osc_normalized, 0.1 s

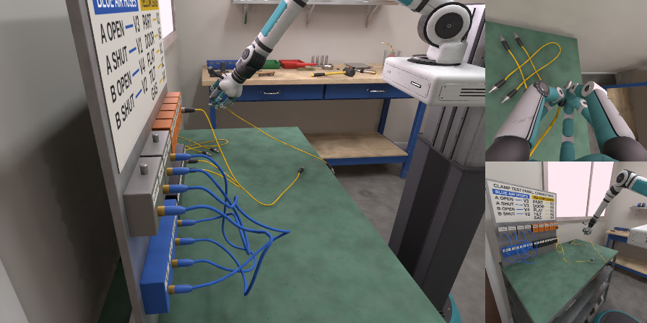R 756 -234 167, 59 -31 -74, -64 -74 -21, 4, tips 0 -8 141, 8 -3 140, 5 7 139, -4 13 143, -11 -9 142. Base. Camera 638 1001 520, 1 -90 -45, -100 -1 1

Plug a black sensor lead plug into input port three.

[0.032, -0.001, 0.026, -0.017, -0.021, 0.007, 0.90, 0.000, 0.000, 0.000, 0.000, 0.000, 0.000, 0.000, 0.000, 0.000, 0.000, 0.000, 0.000, 0.000, 0.000, 0.000, 0.000, 0.000, 0.000]
